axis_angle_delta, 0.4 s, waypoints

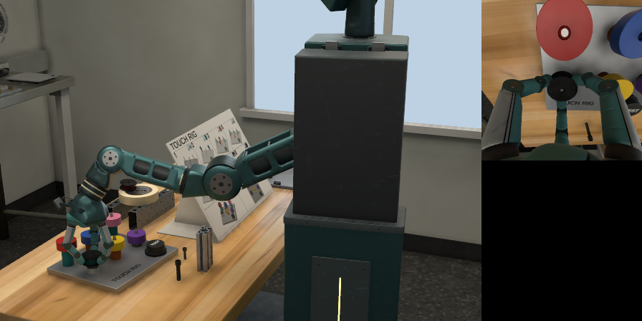R -59 607 57, 0 0 -100, 72 -70 0, 36, tips 0 -26 152, 24 14 152, -23 13 152. Base. Camera -1412 -119 780, 92 24 -31, 25 -97 -1

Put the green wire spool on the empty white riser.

position: 0.1 0.0 -1.0; rotation: 0.97 -0.23 -0.08 0.1; gripper: 2.2; thumb: 0.0 0.9 -0.3; index: -1.3 -0.8 -0.6; middle: 1.3 -0.6 -0.6
base: 0.0 0.0 0.0
